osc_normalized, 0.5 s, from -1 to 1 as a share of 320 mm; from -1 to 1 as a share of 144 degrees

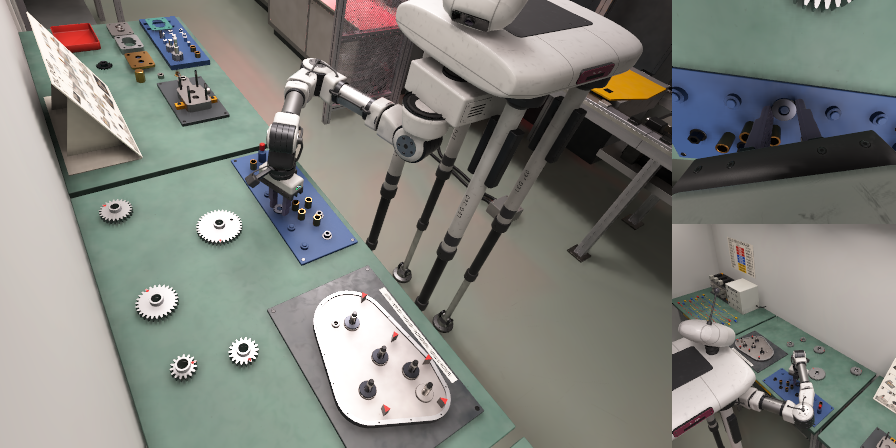R 611 -70 19, 0 -1 -100, 36 -93 0, 32. Base. Camera 1008 650 832, -44 -53 -72, -84 53 13

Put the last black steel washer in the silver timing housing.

[-0.002, 0.141, 0.176, 0.001, -0.001, 0.020, 1.00, 0.000, 0.000, 0.000]
